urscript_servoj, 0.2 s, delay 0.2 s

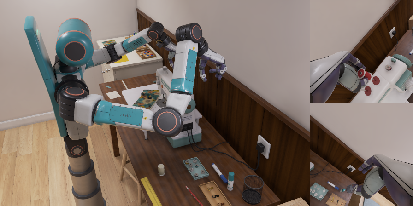R joints 79 36 -32 99 51 -114 34, 565 -220 542, 0 0 -100, 100 0 0, 44, tips 15 18 122, 23 77 123, 6 77 123, -9 31 78, -19 32 70. L joints 74 44 -49 101 61 -87 30, 587 185 427, 0 0 -100, -97 26 0, 23, tips 15 -28 122, 24 -66 123, 7 -66 123, -8 -28 64, -17 -31 56. Torso joints 455. Camera 34 -1176 1057, 25 83 -50, 95 -32 -6
servoj([1.3733, 0.6196, -0.5545, 1.7255, 0.8965, -1.9824, 0.5939]) # right
rq_move(135) # right
set_thumb([0.015, 0.018, 0.122]) # right
set_index([0.023, 0.077, 0.123]) # right
set_middle([0.006, 0.077, 0.123]) # right
set_ring([-0.009, 0.031, 0.078]) # right
set_little([-0.019, 0.032, 0.070]) # right
servoj([1.2896, 0.7758, -0.8635, 1.7637, 1.0696, -1.5264, 0.5210]) # left
rq_move(192) # left
set_thumb([0.015, -0.028, 0.122]) # left
set_index([0.024, -0.066, 0.123]) # left
set_middle([0.007, -0.066, 0.123]) # left
set_ring([-0.008, -0.028, 0.064]) # left
set_little([-0.017, -0.031, 0.056]) # left
set_torso([0.455])

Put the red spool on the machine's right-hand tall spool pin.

set_ring([-0.009, 0.031, 0.077]) # right
set_little([-0.018, 0.032, 0.071]) # right
servoj([1.2825, 0.7799, -0.8628, 1.7662, 1.0683, -1.5204, 0.5201]) # left
rq_move(232) # left
set_thumb([0.017, -0.044, 0.117]) # left
set_index([0.023, -0.057, 0.121]) # left
set_middle([0.006, -0.058, 0.120]) # left
set_ring([-0.008, -0.028, 0.062]) # left
set_little([-0.016, -0.031, 0.057]) # left
